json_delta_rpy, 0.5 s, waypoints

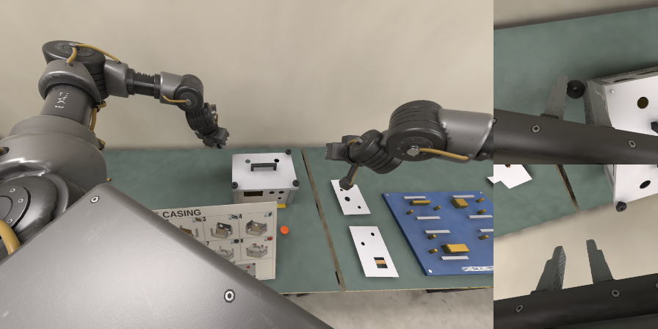R 607 -9 287, 60 28 -74, -42 91 0, 30. L 533 403 184, 37 5 -93, 16 -99 1, 23. Base. Camera 116 38 731, 54 31 -78, 49 -87 0

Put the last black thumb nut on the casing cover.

{"right": {"position": {"x": 0.3, "y": -0.4, "z": 0.0}}, "left": {"position": {"x": 14.5, "y": -63.6, "z": -11.5}, "rotation": {"roll": 0.3, "pitch": 1.4, "yaw": -7.3}, "grip": 0.00}, "base": {"forward": 0.1, "left": 0.0, "turn_left": 0.0}}
